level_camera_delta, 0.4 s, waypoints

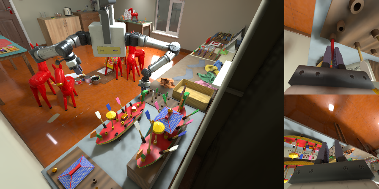R -419 472 839, 23 96 14, -20 -10 97, 20. L 40 731 969, -12 94 -32, 93 0 -36, 9. Base. Camera 1552, 3 62 79, 100 -4 0

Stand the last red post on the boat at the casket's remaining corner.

R500500500500500500501 L497445492500500500491
